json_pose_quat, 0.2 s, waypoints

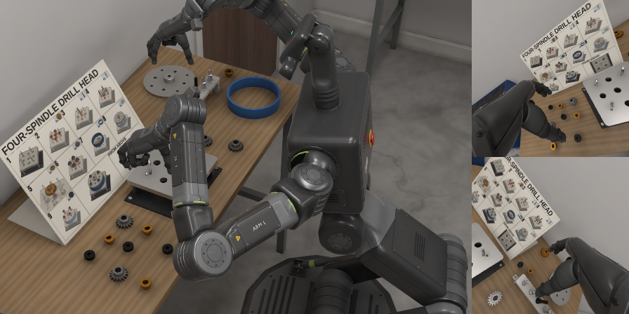R 492 -147 266, -1 0 -100, 99 13 -1, 86, tips 15 -1 126, 24 97 126, 6 101 126, -10 40 66, -21 39 59. L 429 246 247, 0 0 -100, -100 5 0, 89, tips 15 4 125, 23 -98 126, 6 -102 126, -10 -40 66, -22 -39 59. Camera -45 1357 1391, 17 -71 -68, -97 -23 0
{"right": {"position": [0.492, -0.147, 0.266], "rotation": [0.001, -0.659, -0.752, 0.003], "gripper": 0.086, "thumb": [0.015, -0.001, 0.126], "index": [0.024, 0.097, 0.126], "middle": [0.006, 0.101, 0.126], "ring": [-0.010, 0.040, 0.066], "little": [-0.021, 0.039, 0.059]}, "left": {"position": [0.429, 0.246, 0.247], "rotation": [0.002, 0.689, -0.725, -0.002], "gripper": 0.089, "thumb": [0.015, 0.004, 0.125], "index": [0.023, -0.098, 0.126], "middle": [0.006, -0.102, 0.126], "ring": [-0.010, -0.040, 0.066], "little": [-0.022, -0.039, 0.059]}}

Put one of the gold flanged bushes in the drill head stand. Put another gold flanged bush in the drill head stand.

{"right": {"position": [0.508, -0.154, 0.231], "rotation": [0.002, -0.614, -0.790, -0.001], "gripper": 0.076, "thumb": [0.015, 0.002, 0.125], "index": [0.024, 0.094, 0.125], "middle": [0.006, 0.096, 0.125], "ring": [-0.010, 0.040, 0.065]}, "left": {"position": [0.436, 0.247, 0.205], "rotation": [0.000, 0.673, -0.740, 0.002], "gripper": 0.077, "thumb": [0.015, -0.001, 0.124], "index": [0.023, -0.094, 0.125], "middle": [0.006, -0.092, 0.125], "little": [-0.021, -0.039, 0.059]}}
